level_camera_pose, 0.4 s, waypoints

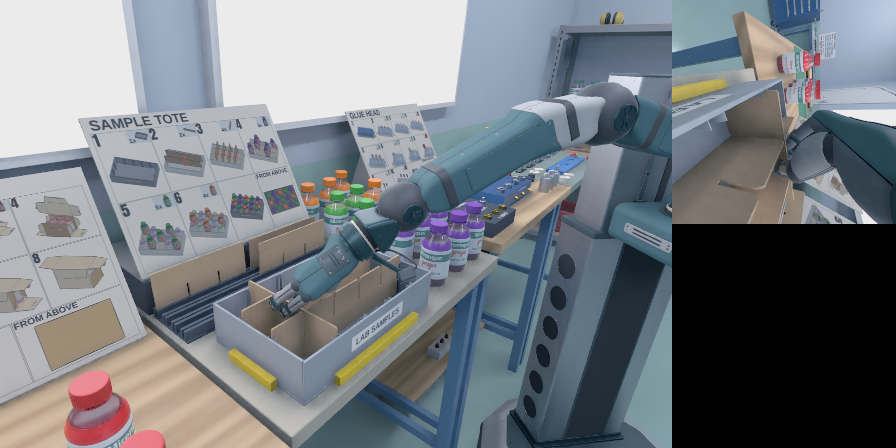R -66 363 551, -56 76 33, -57 -7 -82, 0, tips 14 39 124, 19 55 125, 3 55 125. Base. Camera 412, 1 37 93, 100 -3 0
R484591388444576533443493418000t500500500i500500500m500500500 B500500500

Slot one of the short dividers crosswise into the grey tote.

R483591388444576533443493418013t501494500i501506500m501506500
